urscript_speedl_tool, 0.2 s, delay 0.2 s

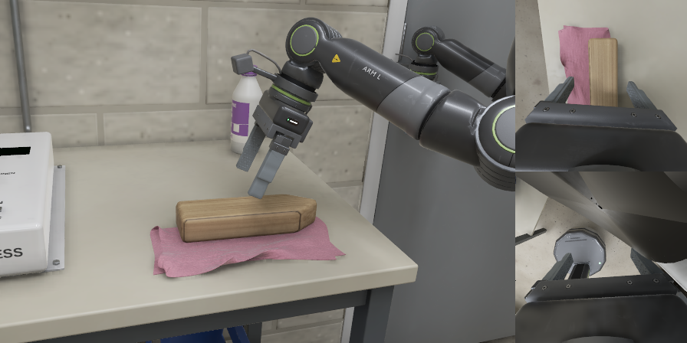R 418 352 1281, 0 100 0, 45 0 90, 110. L 7 292 726, -38 92 -9, -19 2 98, 100. Camera 1207, 2 37 93, 100 -6 0

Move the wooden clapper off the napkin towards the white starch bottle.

speedl(in_tool([0.000, 0.000, 0.000, 0.00, 0.00, 0.00]), a=5) # right
rq_move(0) # right
speedl(in_tool([0.001, 0.000, 0.000, 0.00, 0.04, -0.06]), a=5) # left
rq_move(24) # left
